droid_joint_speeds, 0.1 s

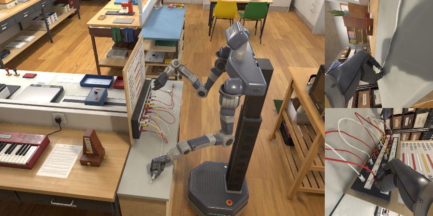R joints 27 30 -13 98 51 -89 -100, 558 -201 173, 70 -1 -71, 2 100 0, 0, tips 15 35 123, 16 56 124, 6 44 70, -10 40 62, -21 40 56. L joints 85 2 -53 95 9 -35 -62, 475 469 12, 25 67 -70, -97 22 -13, 1, tips 13 -36 124, 16 -59 125, 7 -45 63, -10 -43 56, -22 -42 51. Torso joints 664. Base. Camera 315 1390 1222, 9 -79 -61, -99 -11 -1

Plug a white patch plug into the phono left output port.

[-0.04, 0.10, -0.01, -0.16, 0.00, 0.06, -0.02, 1.00, 0.000, 0.000, 0.000, 0.000, 0.000, 0.000, 0.000, 0.000, -0.011, 0.001, 0.000, -0.017, -0.005, -0.007, -0.014, -0.02, 0.03, -0.01, -0.02, -0.03, 0.01, 0.06, 1.00, 0.000, 0.000, 0.000, 0.000, 0.000, 0.000, 0.000, 0.000, 0.000, 0.000, 0.000, 0.000, 0.000, 0.000, 0.000, 0.000, 0.000, 0.000, 0.00]
